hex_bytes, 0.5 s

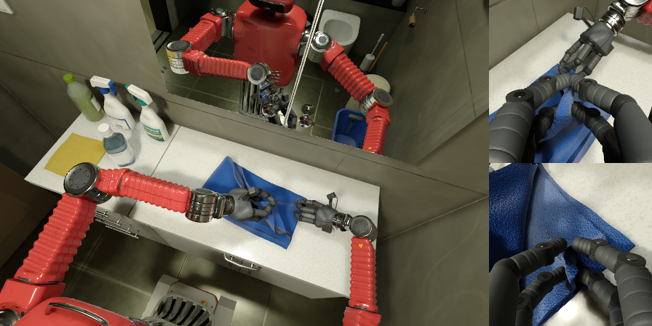R 247 889 315, -68 56 48, 74 50 45, 4, tips 18 -11 146, 18 10 145, -18 9 145, -18 -10 145. L 109 742 270, 80 56 22, 26 0 -96, 0, tips 18 4 147, 18 -6 148, -18 -9 148, -18 7 148. Camera 922, 4 87 49, 100 -5 0

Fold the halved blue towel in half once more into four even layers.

80782B7FB800800800FFF80080283880082384780089E84C80076B84E800800800800800800FFF800800800800800800800800800800800800
